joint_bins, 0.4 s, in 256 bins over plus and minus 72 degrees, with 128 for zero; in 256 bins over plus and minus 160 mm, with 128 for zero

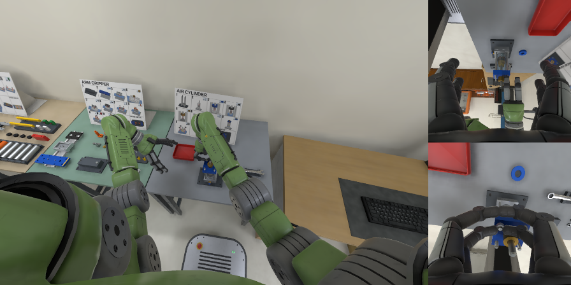R joints -36 17 44 41 134 128 -109, 501 109 152, 0 0 -100, 17 -99 0, 0, tips 18 -5 128, 18 4 129, -18 12 131, -18 -11 131. L joints 34 -11 76 35 142 165 -96, 449 281 201, 0 -65 -76, 100 0 0, 126, tips 18 74 147, 18 -74 147, -18 -74 147, -18 74 147. Torso joints 822. Base. Camera 106 13 839, 58 8 -81, 14 -99 0

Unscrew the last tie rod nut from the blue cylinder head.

126 125 137 119 132 123 63 0 128 128 128 128 128 128 128 128 128 128 128 128 128 128 128 128 128 128 128 255 128 128 128 128 128 128 128 128 128 128 128 128 128 128 128 128
